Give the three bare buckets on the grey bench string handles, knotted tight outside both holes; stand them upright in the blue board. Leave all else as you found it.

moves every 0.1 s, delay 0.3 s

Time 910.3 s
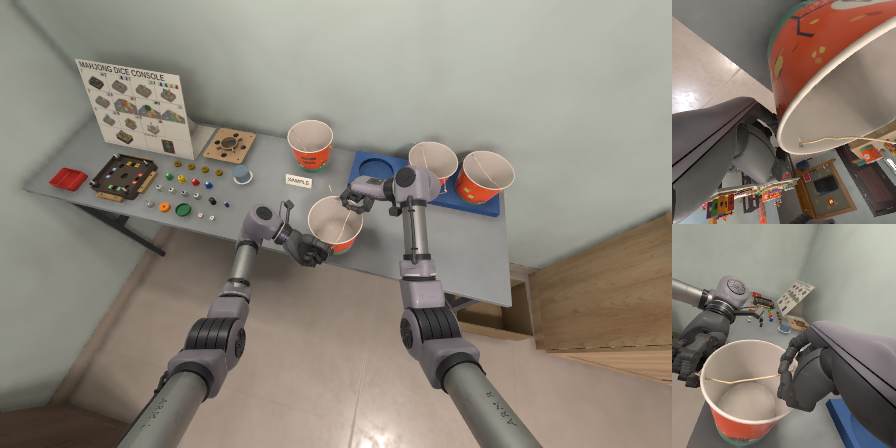C563 R506658341460591487424475559000t514542608i521548609m505545562r488543556l472540551e541630255 L494668311593483468488402516000t514457608i521451609m505455563r488458556l473461552e437635251 E500562

L501504499
hold
L501501499
hold
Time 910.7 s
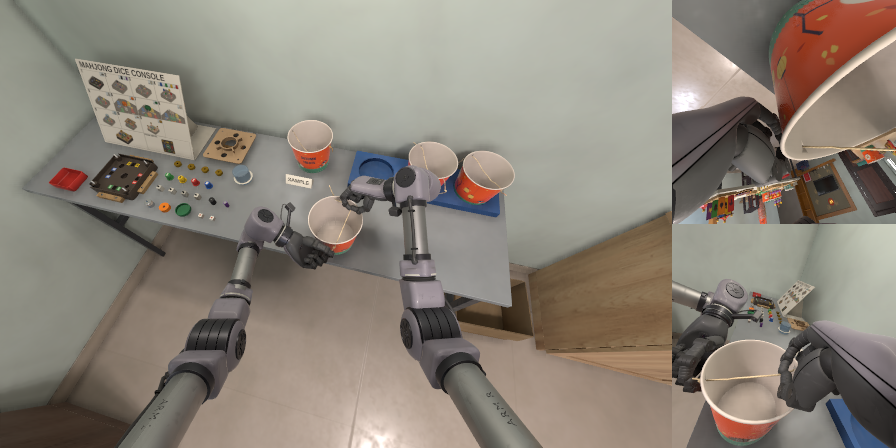C563 R506658341460591487424475559000t514542608i521548609m505545562r488543556l472540551e541630255 L495670310593483468488402516000t514457608i521451609m505455563r488457556l472460551e438636251 E500562

hold
hold
L499501499
L498502498
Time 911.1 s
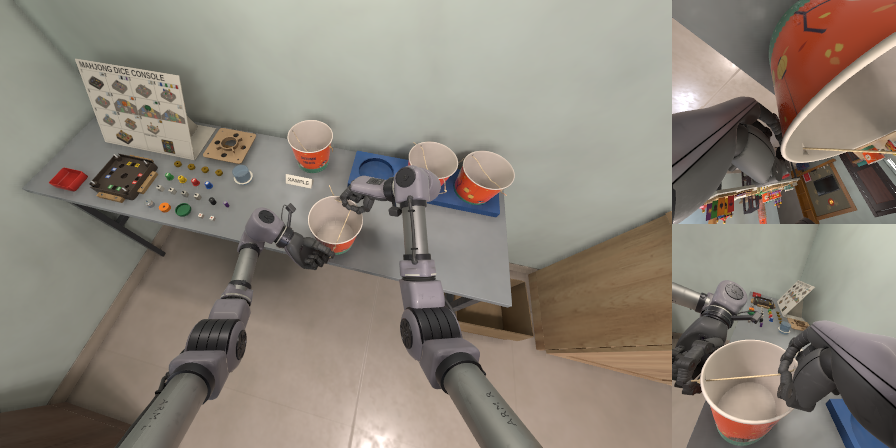C563 R506658341460591487424475559000t514542608i521548609m505545562r488543556l472540551e541630255 L495670310593483468488402516000t514457608i521451609m505455563r488457556l472460551e438636250 E500562

hold
hold
L500500499
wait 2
L499501499
L499501498
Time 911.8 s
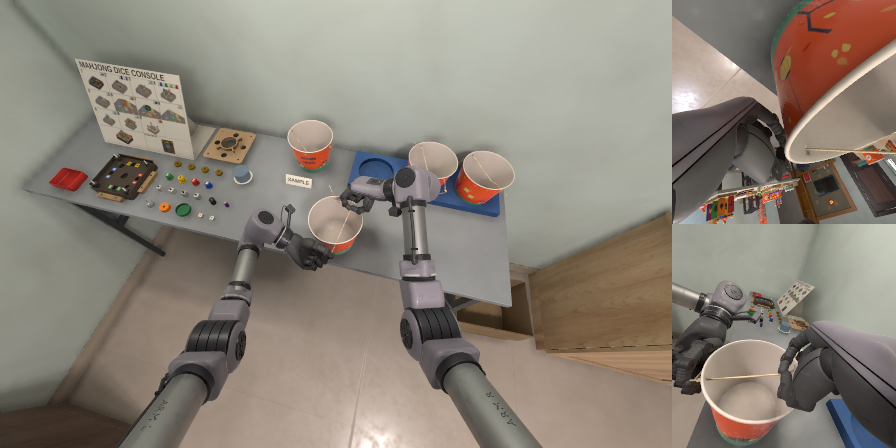C563 R506658341460591487424475559000t514542608i521548609m505545562r488543556l472540551e541630255 L495671309593483468488402516000t514457608i521451609m505455563r488457556l472460551e438636250 E500562

L499501498
hold
hold
hold
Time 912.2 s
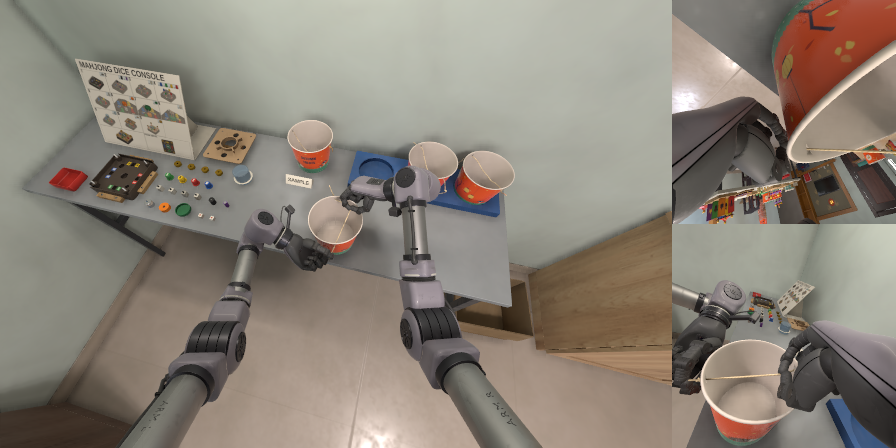C563 R506658341460591487424475559000t514542608i521548609m505545562r488543556l472540551e541630255 L494671309593483468488402516000t514457608i521451609m505455563r488457556l472460551e438636249 E500562

L499501498
L499502497
hold
L499501499
